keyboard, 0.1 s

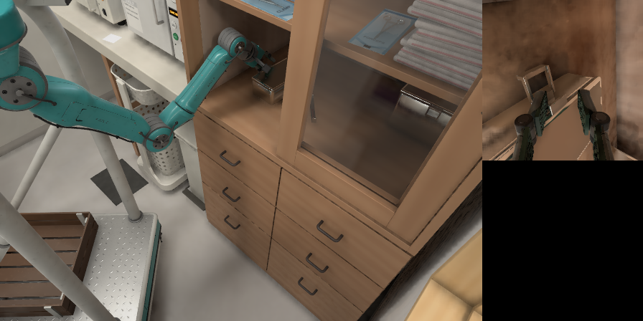R 102 736 1130, 56 67 49, 58 -74 35, 36. Camera 817, 0 75 66, 100 0 0

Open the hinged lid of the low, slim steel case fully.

> r5 s1
